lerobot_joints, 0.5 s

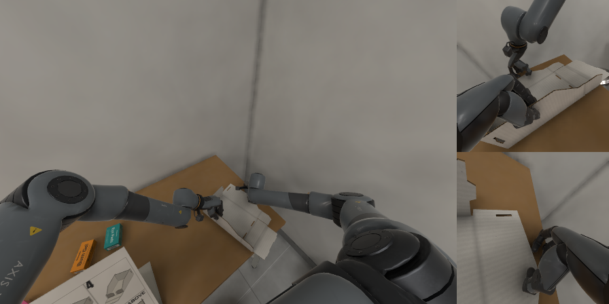R joints 23 53 -57 82 26 -48 74, 554 -349 3, -16 6 -99, 91 -38 -17, 18, tips 18 23 108, 26 71 108, 6 44 75, -13 40 66. L joints 91 13 -132 82 71 10 49, 470 -134 77, -23 -10 -97, -36 93 -1, 0, tips 17 -39 123, 24 -52 125, 6 -51 124, -13 -49 121. Torso joints 844. Base. Camera 125 -34 759, 70 -31 -64, -41 -91 0
{"right_j1.pos": 22.6, "right_j2.pos": 53.4, "right_j3.pos": -57.0, "right_j4.pos": 82.1, "right_j5.pos": 25.9, "right_j6.pos": -47.6, "right_j7.pos": 73.6, "right_grip.pos": 19, "right_thumb_x.pos": 17.5, "right_thumb_y.pos": 22.6, "right_thumb_z.pos": 108.0, "right_index_x.pos": 26.2, "right_index_y.pos": 71.2, "right_index_z.pos": 108.5, "right_middle_x.pos": 5.6, "right_middle_y.pos": 43.7, "right_middle_z.pos": 74.9, "right_ring_x.pos": -13.1, "right_ring_y.pos": 40.2, "right_ring_z.pos": 66.4, "left_j1.pos": 90.9, "left_j2.pos": 13.0, "left_j3.pos": -132.2, "left_j4.pos": 82.2, "left_j5.pos": 70.8, "left_j6.pos": 9.7, "left_j7.pos": 48.6, "left_grip.pos": 0, "left_thumb_x.pos": 16.8, "left_thumb_y.pos": -39.1, "left_thumb_z.pos": 123.2, "left_index_x.pos": 24.0, "left_index_y.pos": -52.5, "left_index_z.pos": 124.8, "left_middle_x.pos": 5.6, "left_middle_y.pos": -50.9, "left_middle_z.pos": 123.7, "left_ring_x.pos": -12.7, "left_ring_y.pos": -48.7, "left_ring_z.pos": 121.1, "t1.pos": 843.9, "forward.pos": 0.0, "left.pos": 0.0, "turn_left.pos": 0.0}

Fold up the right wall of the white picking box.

{"right_j1.pos": 22.4, "right_j2.pos": 53.8, "right_j3.pos": -56.7, "right_j4.pos": 84.4, "right_j5.pos": 26.1, "right_j6.pos": -49.2, "right_j7.pos": 73.9, "right_grip.pos": 18, "right_thumb_x.pos": 17.5, "right_thumb_y.pos": 22.8, "right_thumb_z.pos": 107.2, "right_index_x.pos": 26.4, "right_index_y.pos": 69.3, "right_index_z.pos": 109.3, "right_middle_x.pos": 5.6, "right_middle_y.pos": 43.7, "right_middle_z.pos": 74.8, "right_ring_x.pos": -13.1, "right_ring_y.pos": 39.5, "right_ring_z.pos": 66.6, "left_j1.pos": 90.3, "left_j2.pos": 12.4, "left_j3.pos": -133.0, "left_j4.pos": 81.4, "left_j5.pos": 70.8, "left_j6.pos": 10.0, "left_j7.pos": 48.8, "left_grip.pos": 0, "left_thumb_x.pos": 22.9, "left_thumb_y.pos": -79.4, "left_thumb_z.pos": 99.3, "left_index_x.pos": 22.0, "left_index_y.pos": -26.9, "left_index_z.pos": 111.0, "left_middle_x.pos": 5.6, "left_middle_y.pos": -40.0, "left_middle_z.pos": 117.9, "left_ring_x.pos": -11.9, "left_ring_y.pos": -42.3, "left_ring_z.pos": 117.9, "t1.pos": 842.8, "forward.pos": 0.0, "left.pos": 0.0, "turn_left.pos": 0.0}
